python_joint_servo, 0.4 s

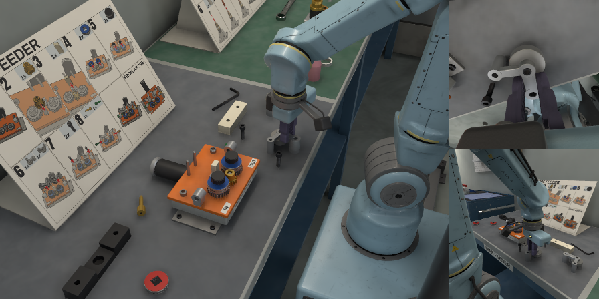R joints -16 -11 -12 142 -18 58 4, 289 5 37, 0 0 -100, -23 -97 0, 15. Torso joints 356. Camera 63 773 698, 33 -68 -66, -91 -41 -3
arm.servo_j([-0.271, -0.197, -0.215, 2.480, -0.322, 1.004, 0.063])
arm.gripper.move(0.015)
torso.move(0.356)

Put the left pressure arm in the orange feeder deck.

arm.servo_j([-0.267, -0.225, -0.163, 2.406, -0.355, 1.123, 0.153])
arm.gripper.move(0.000)
